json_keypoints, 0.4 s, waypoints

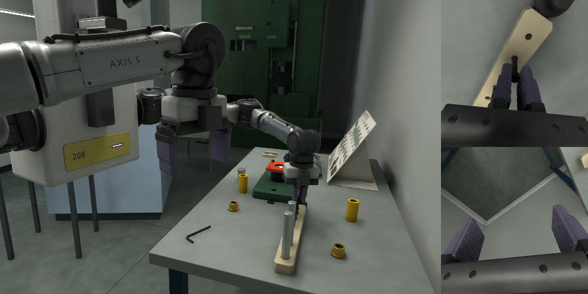R 504 -125 1138, 0 0 -100, 30 96 0, 94. L 545 345 903, -1 0 -100, 86 51 -1, 12. Base. Camera 791 -517 1288, -50 82 -26, 85 52 1
{"right": {"points": [503.5, -125.3, 1258.4, 486.8, -179.8, 1138.4, 520.6, -70.9, 1138.4]}, "left": {"points": [546.1, 345.5, 1023.1, 559.0, 353.5, 903.0, 531.6, 337.3, 903.2]}, "base": [0.0, 0.0, 0.000]}

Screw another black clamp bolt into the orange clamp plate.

{"right": {"points": [503.6, -125.3, 1258.1, 486.9, -179.8, 1138.1, 520.8, -70.9, 1138.1]}, "left": {"points": [543.6, 350.8, 1067.9, 551.1, 356.4, 947.8, 534.7, 345.0, 947.9]}}
